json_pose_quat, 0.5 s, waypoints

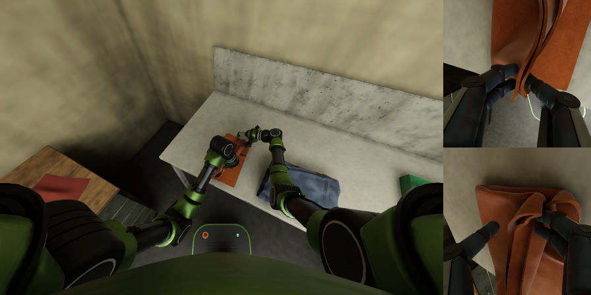R 665 -131 61, 25 48 -84, -33 -77 -54, 46, tips 0 -32 146, 12 31 147, -12 31 147. L 458 -9 137, 26 24 -93, -35 -88 -33, 2, tips 0 13 146, 12 -7 148, -12 -7 148. Base. Head 0 57. Camera 104 -1 862, 54 0 -84, 0 -100 0
{"right": {"position": [0.665, -0.131, 0.061], "rotation": [0.273, -0.938, 0.201, -0.077], "gripper": 0.046, "thumb": [0.000, -0.032, 0.146], "index": [0.012, 0.031, 0.147], "middle": [-0.012, 0.031, 0.147]}, "left": {"position": [0.458, -0.009, 0.137], "rotation": [0.149, -0.963, 0.198, -0.106], "gripper": 0.002, "thumb": [0.000, 0.013, 0.146], "index": [0.012, -0.007, 0.148], "middle": [-0.012, -0.007, 0.148]}, "base": [0.000, 0.000, 0.000], "head": [-0.001, 1.001]}

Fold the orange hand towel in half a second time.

{"right": {"position": [0.670, -0.142, 0.055], "rotation": [0.273, -0.937, 0.204, -0.079], "gripper": 0.047, "thumb": [0.000, -0.033, 0.146], "index": [0.012, 0.032, 0.147]}, "left": {"position": [0.443, -0.030, 0.107], "rotation": [0.183, -0.958, 0.202, -0.094], "gripper": 0.000, "thumb": [0.000, -0.010, 0.135], "index": [0.012, 0.011, 0.139], "middle": [-0.012, 0.011, 0.139]}, "head": [0.002, 1.001]}
